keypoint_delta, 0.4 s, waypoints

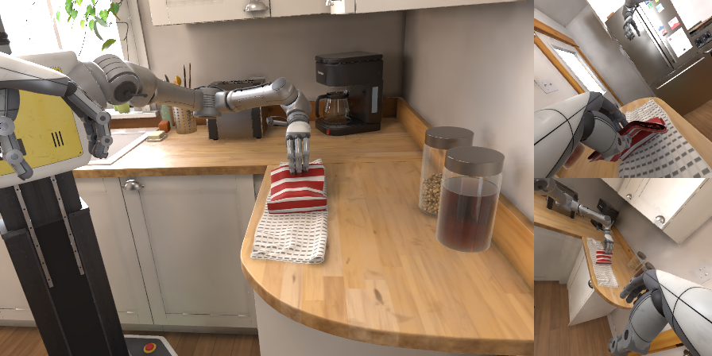R -280 145 471, 5 100 3, 78 -6 62, 71, tips 12 7 134, 25 95 135, 7 95 135, -12 95 131. L 52 392 992, -2 90 -43, 3 43 90, 14, tips 18 -45 133, 25 -75 135, 7 -75 134, -11 -73 130. Camera 492, -3 38 92, 100 7 0

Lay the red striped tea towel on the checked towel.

R500500500503500502496500497t500500500i500500500m500500500r500500500 L501535537499495489500507513t496487495i499510497m500504499r499503499
